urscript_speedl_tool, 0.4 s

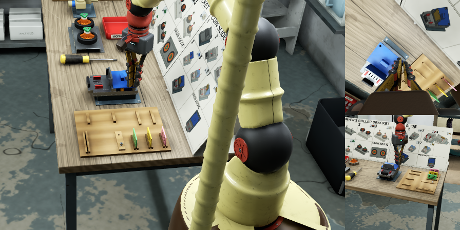R -23 1031 1557, -1 100 0, 84 0 -54, 5. Base. Camera 1113, 6 60 80, 100 -10 0

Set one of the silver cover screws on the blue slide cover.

speedl(in_tool([-0.001, 0.000, 0.000, 0.01, 0.00, 0.29]), a=5)
rq_move(244)
set_base([0.000, 0.000, 0.000])
